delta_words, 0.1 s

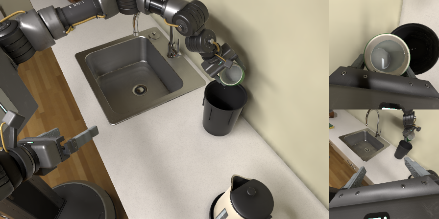R -214 504 313, 40 50 77, 89 -39 -21, 110. L 242 670 660, 64 77 5, -72 63 -29, 77. Camera 1846, 0 80 60, 100 1 0

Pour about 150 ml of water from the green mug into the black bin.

R left 1 L right 2 up 1 away 1 tipaway 7 tipright 4 close 10
